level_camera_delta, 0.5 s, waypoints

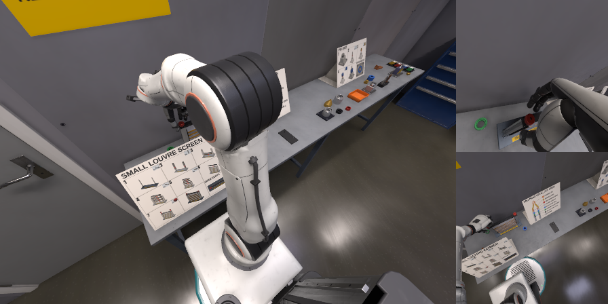R -234 545 611, 0 100 0, 17 0 99, 57, tips 22 28 176, 34 105 178, 9 107 178, -14 57 87, -31 57 79. Base. Head -34 52. Camera 778, 0 79 62, 100 0 0

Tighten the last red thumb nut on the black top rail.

R500500500500500500514t499493500i500507500m500506500r500500506l501500505 B500500500
